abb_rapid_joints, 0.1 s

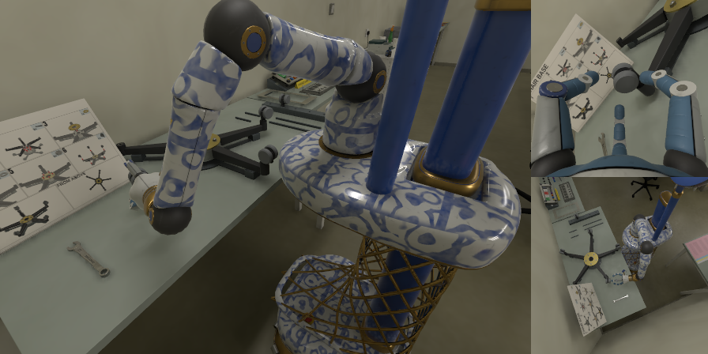R joints -73 64 -6 93 -84 73 -40, 467 370 915, 93 -30 -21, -28 -20 -94, 66, tips 0 -41 147, 36 20 146, -35 20 146. Torso joints 576. Base. Camera -131 635 1296, 49 -66 -56, -82 -58 -3
MoveAbsJ [-73.1,64.2,-6.0,93.2,-84.5,73.4,-39.8], vmax, fine, tool0;
g_MoveTo 66.3;
Set_thumb [0.0,-41.4,146.7];
Set_index [35.7,20.4,146.2];
Set_middle [-35.4,20.5,146.4];
Set_torso [576.0];
Set_base [0.0,0.0,0.0];

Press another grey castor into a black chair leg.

MoveAbsJ [-64.6,52.4,-0.9,97.4,-79.4,60.7,-41.1], vmax, fine, tool0;
g_MoveTo 66.4;
Set_thumb [0.0,-41.5,146.3];
Set_index [35.1,20.3,146.1];
Set_middle [-35.2,20.8,146.8];
Set_base [0.1,0.0,0.0];
